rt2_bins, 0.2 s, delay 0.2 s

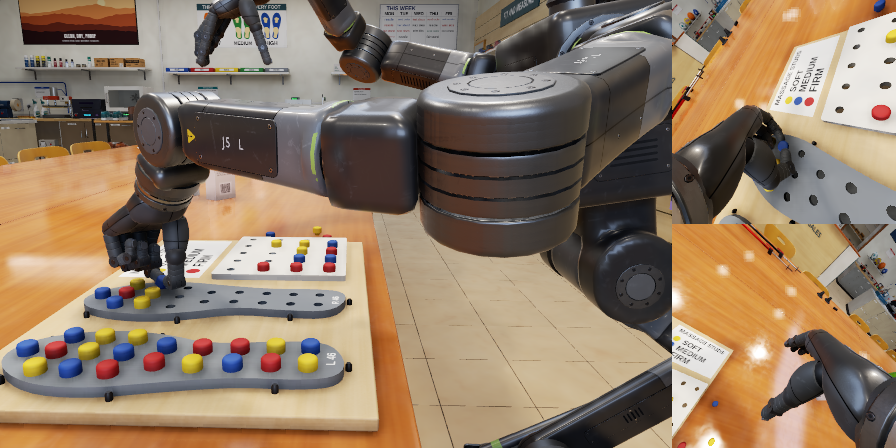R 582 -118 323, 0 0 -100, 100 0 0, 96, tips 15 -12 123, 21 106 124, 4 106 125, -13 107 122, -28 104 102. L 591 225 20, 0 0 -100, -76 66 0, 4, tips 18 -33 106, 18 -60 108, 7 -44 66, -10 -41 59, -21 -41 54. Camera 346 770 230, 6 -97 -22, -100 -6 1

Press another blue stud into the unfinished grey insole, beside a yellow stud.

0 128 128 128 128 128 128 0 128 128 128 128 128 128 128 128 128 128 128 128 128 128 128 127 128 128 128 128 128 255 128 127 128 128 129 128 128 128 128 127 127 128 128 128 127
